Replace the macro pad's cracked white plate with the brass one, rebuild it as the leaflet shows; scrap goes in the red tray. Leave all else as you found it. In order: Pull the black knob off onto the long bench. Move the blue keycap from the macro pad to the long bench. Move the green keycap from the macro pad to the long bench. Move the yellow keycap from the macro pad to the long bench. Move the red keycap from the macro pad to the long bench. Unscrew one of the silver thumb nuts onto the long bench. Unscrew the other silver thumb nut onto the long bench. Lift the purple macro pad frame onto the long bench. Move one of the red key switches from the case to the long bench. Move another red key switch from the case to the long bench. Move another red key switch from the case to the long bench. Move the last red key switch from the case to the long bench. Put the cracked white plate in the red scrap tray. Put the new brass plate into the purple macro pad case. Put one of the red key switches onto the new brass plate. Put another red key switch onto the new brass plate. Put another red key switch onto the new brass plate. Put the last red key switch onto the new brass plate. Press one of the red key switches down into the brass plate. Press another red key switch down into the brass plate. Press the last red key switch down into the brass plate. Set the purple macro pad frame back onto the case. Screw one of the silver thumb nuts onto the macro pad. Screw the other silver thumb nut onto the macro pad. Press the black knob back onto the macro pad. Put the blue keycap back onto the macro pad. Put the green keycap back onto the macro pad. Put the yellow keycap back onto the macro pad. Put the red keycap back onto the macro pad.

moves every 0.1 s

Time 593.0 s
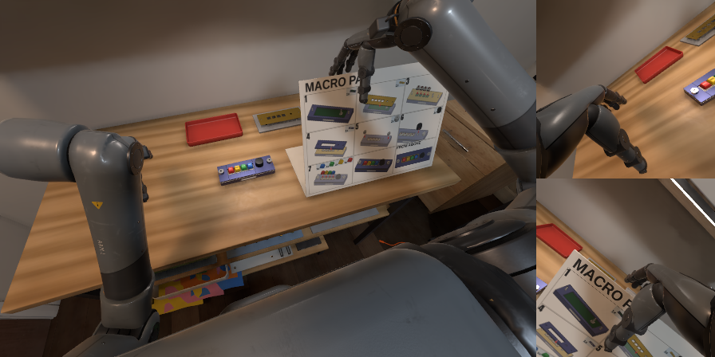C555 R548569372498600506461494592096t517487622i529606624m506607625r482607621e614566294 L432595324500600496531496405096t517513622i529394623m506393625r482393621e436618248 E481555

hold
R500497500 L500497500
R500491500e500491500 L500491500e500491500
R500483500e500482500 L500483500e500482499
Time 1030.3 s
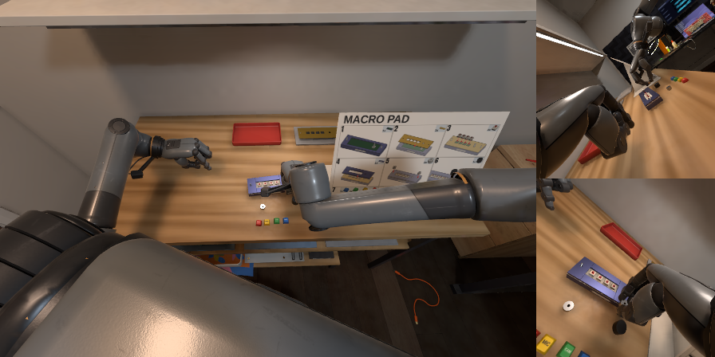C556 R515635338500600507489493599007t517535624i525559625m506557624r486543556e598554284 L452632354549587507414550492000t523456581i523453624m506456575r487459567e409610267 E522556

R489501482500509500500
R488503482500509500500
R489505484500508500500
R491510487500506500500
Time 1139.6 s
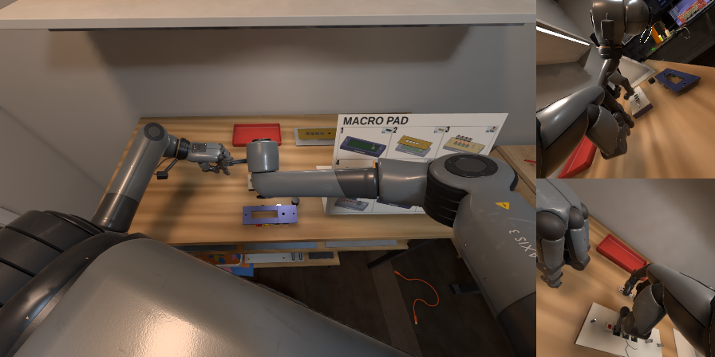C556 R496639360501600509502491600010t517528608i526565609m506543575r487540566e572566294 L466637352537593506407537492000t523457581i523453624m506456575r487459567e410610267 E522556

R498503475
R499505477 L501500500
R500510486 L505500500
R500514495 L511500500
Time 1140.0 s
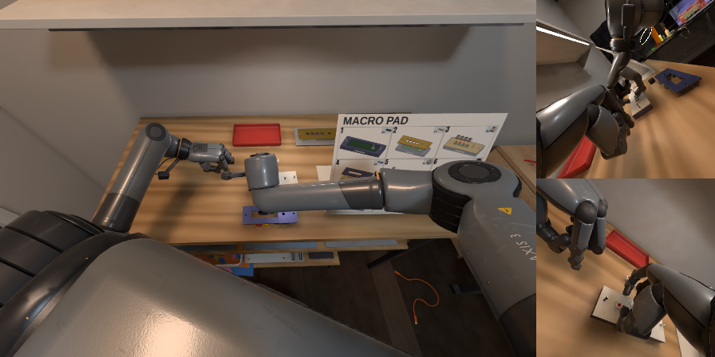C556 R496642352501600509502491600010t517528608i526565609m506543575r487540566e575568293 L468637353537593506407537492000t523457581i523453624m506456575r487459567e410611267 E522556

R500513499 L518500500
R500509499 L522500500
R500504499500499500500 L524501500
R500501500 L524503500
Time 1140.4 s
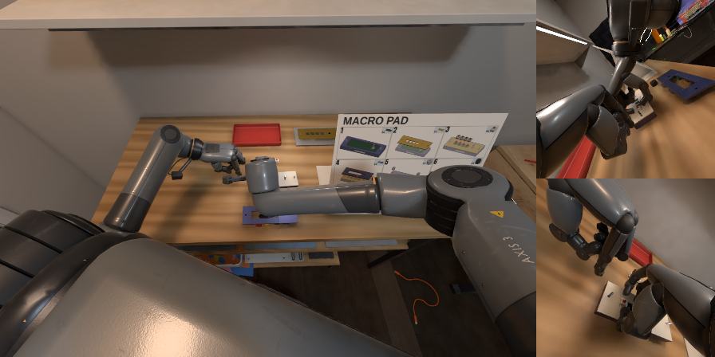C556 R496645352501600509502491600010t517528608i526565609m506543575r487540566e574570292 L477638353537593506407537492000t523457581i523453624m506456575r487459567e413612268 E522556

Re499497502 L520506499
L515507499
L509507500
Rt500499500 L505506500
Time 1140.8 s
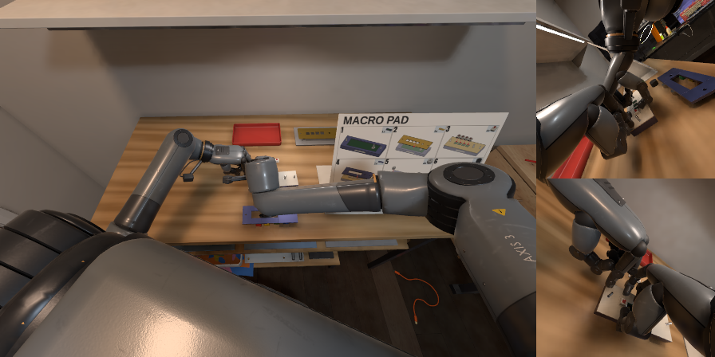C556 R496645352501600509502491600010t517528608i526565609m506543575r487540566e574569292 L483640352537593506407537492000t523457581i523453624m506456575r487459567e415613269 E522556

hold
L500501500
hold
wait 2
R499500500 L500501500
